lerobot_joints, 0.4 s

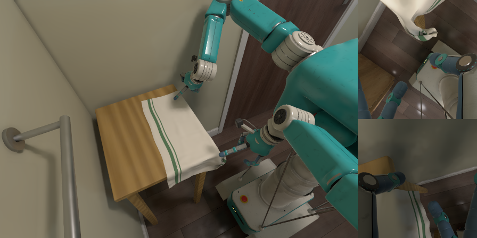R joints 108 98 -126 134 63 -90 -58, 317 -526 820, 1 -62 -78, -44 70 -56, 43, tips 0 -28 123, 94 0 111, 0 28 123, -96 0 109. L joints 111 11 -88 108 -102 67 24, 307 -118 822, 25 -21 -95, -21 -97 16, 43, tips 0 28 123, 96 0 109, 0 -28 123, -96 0 109. Torso joints 315. Camera 613 60 1383, -24 -58 -78, -91 42 -3
{"right_j1.pos": 107.6, "right_j2.pos": 98.4, "right_j3.pos": -126.3, "right_j4.pos": 133.9, "right_j5.pos": 62.5, "right_j6.pos": -89.5, "right_j7.pos": -58.2, "right_grip.pos": 34, "right_thumb_x.pos": 0.0, "right_thumb_y.pos": -28.3, "right_thumb_z.pos": 123.0, "right_index_x.pos": 93.9, "right_index_y.pos": 0.0, "right_index_z.pos": 110.6, "right_middle_x.pos": 0.0, "right_middle_y.pos": 28.4, "right_middle_z.pos": 123.2, "right_ring_x.pos": -95.6, "right_ring_y.pos": 0.0, "right_ring_z.pos": 109.2, "left_j1.pos": 111.2, "left_j2.pos": 11.1, "left_j3.pos": -87.6, "left_j4.pos": 108.4, "left_j5.pos": -102.4, "left_j6.pos": 67.2, "left_j7.pos": 24.2, "left_grip.pos": 34, "left_thumb_x.pos": 0.0, "left_thumb_y.pos": 28.4, "left_thumb_z.pos": 122.8, "left_index_x.pos": 95.6, "left_index_y.pos": 0.0, "left_index_z.pos": 109.2, "left_middle_x.pos": 0.0, "left_middle_y.pos": -27.8, "left_middle_z.pos": 123.1, "left_ring_x.pos": -95.7, "left_ring_y.pos": 0.0, "left_ring_z.pos": 108.9, "t1.pos": 314.7}

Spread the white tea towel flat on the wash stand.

{"right_j1.pos": 112.1, "right_j2.pos": 95.9, "right_j3.pos": -122.6, "right_j4.pos": 131.6, "right_j5.pos": 73.6, "right_j6.pos": -96.7, "right_j7.pos": -63.4, "right_grip.pos": 34, "right_thumb_x.pos": 0.0, "right_thumb_y.pos": -27.7, "right_thumb_z.pos": 122.7, "right_index_x.pos": 96.7, "right_index_y.pos": 0.0, "right_index_z.pos": 108.0, "right_middle_x.pos": 0.0, "right_middle_y.pos": 29.0, "right_middle_z.pos": 123.8, "right_ring_x.pos": -96.5, "right_ring_y.pos": 0.0, "right_ring_z.pos": 108.8, "left_j1.pos": 113.8, "left_j2.pos": 15.0, "left_j3.pos": -84.9, "left_j4.pos": 109.9, "left_j5.pos": -96.7, "left_j6.pos": 68.0, "left_j7.pos": 21.1, "left_grip.pos": 34, "left_thumb_x.pos": 0.0, "left_thumb_y.pos": 28.8, "left_thumb_z.pos": 123.2, "left_index_x.pos": 96.4, "left_index_y.pos": 0.0, "left_index_z.pos": 108.8, "left_middle_x.pos": 0.0, "left_middle_y.pos": -27.6, "left_middle_z.pos": 123.0, "left_ring_x.pos": -96.3, "left_ring_y.pos": 0.0, "left_ring_z.pos": 108.4, "t1.pos": 314.5}
